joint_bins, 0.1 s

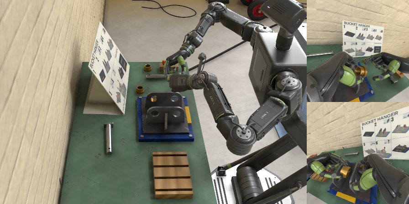R joints 93 59 -97 124 54 -26 108, 465 -50 1020, -1 84 -55, 100 2 0, 37, tips 15 11 125, 15 82 126, 6 44 74, -10 40 66, -21 39 60. L joints 76 47 -69 124 56 -53 97, 463 9 1032, -1 -74 -67, -100 3 -2, 16, tips 14 -26 124, 15 -68 125, 6 -45 63, -10 -42 56, -22 -41 51. Torso joints 374. Base. Camera 646 1501 2072, -4 -79 -61, -100 3 3

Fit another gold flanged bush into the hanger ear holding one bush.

128 128 128 128 128 127 129 98 128 128 128 128 128 128 128 128 128 128 128 128 128 128 128 123 130 130 130 124 132 135 2 128 128 128 128 128 128 128 128 128 128 128 128 128 128 128 128 128 128 128
